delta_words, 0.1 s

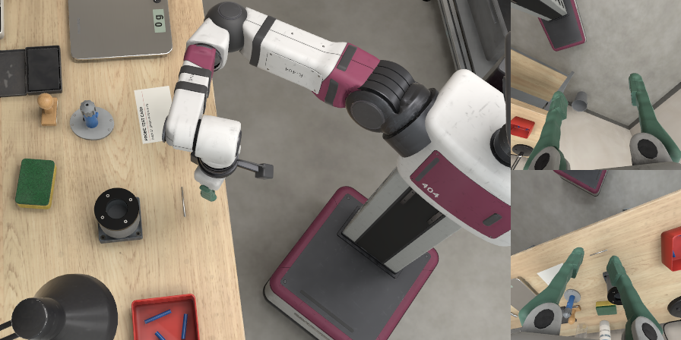R 59 1193 420, 3 100 2, -46 3 -89, 40. L 599 1092 54, 0 100 0, 80 0 -61, 100. Camera 1354, 10 93 35, 99 -11 0

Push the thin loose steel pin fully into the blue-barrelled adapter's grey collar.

R left 24 down 41 cw 21 tipleft 1 L left 1 tipaway 0
